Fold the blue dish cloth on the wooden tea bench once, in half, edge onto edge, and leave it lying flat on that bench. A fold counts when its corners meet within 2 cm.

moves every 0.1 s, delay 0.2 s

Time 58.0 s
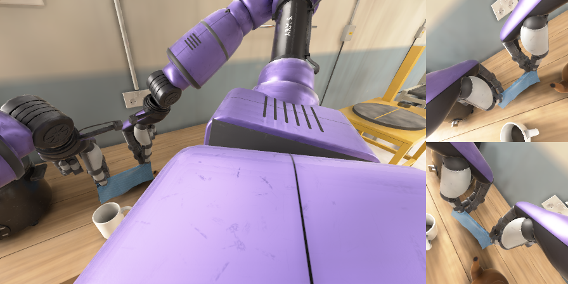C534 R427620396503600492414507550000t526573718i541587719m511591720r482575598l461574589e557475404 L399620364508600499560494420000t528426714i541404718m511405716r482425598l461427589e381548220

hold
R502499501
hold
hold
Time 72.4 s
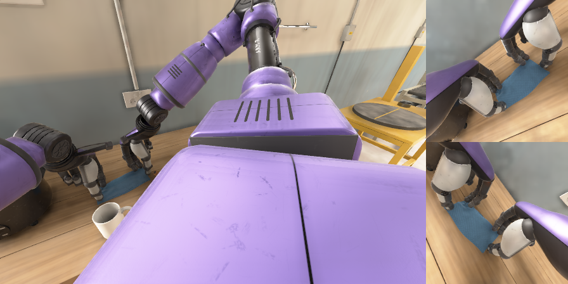C534 R416644407508599493416511553050t526544718i541620719m511620719r483570616l462569604e537493421 L382644373507599492552489415050t526456718i541380720m511380720r483430616l462431604e388561228

hold
hold
R502490501t500492500i500508500m500508501 L501490499t500507500i500492500m500493500
R503479502t500484500i500517500m500517501 L501479498t500516500i500481500m500484500
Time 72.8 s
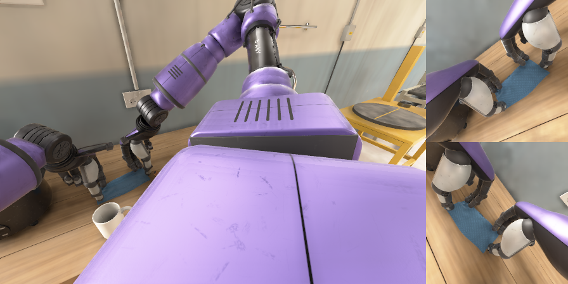C534 R415644406508599493416510553050t526544718i541620719m511620719r483570616l462569604e537494422 L382644374507599492552490415050t526456718i541380720m511380720r483430616l462431604e388561227

R504466503501498501500t500482500i500518500m500518500 L501466496501498501500t500518500i500480500m500482500
R505459506502496502500e499469480 L502460493502497502500i500489500e495482496
R505458511503495502500 L502457489502496503500e493479492
R504459516503495501500 L503458485501496502500e492482489
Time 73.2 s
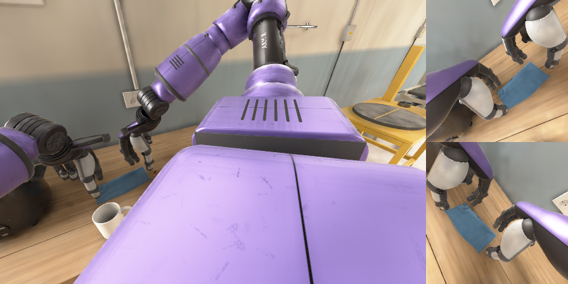C534 R416634408506600494415508552084t526527718i541637719m511637719r483570616l462569604e541488418 L382634373506600494554492416084t526472718i541361720m511363720r483430616l462431604e387557226

R504462521502495501500 L504461481501496502500e490484486
R502464524502496502500e505492493 L505463478501497501500e490483485
R502470524502497501500e508510507 L507468478500498501500
R502477524502497501500 L507475480498498500500
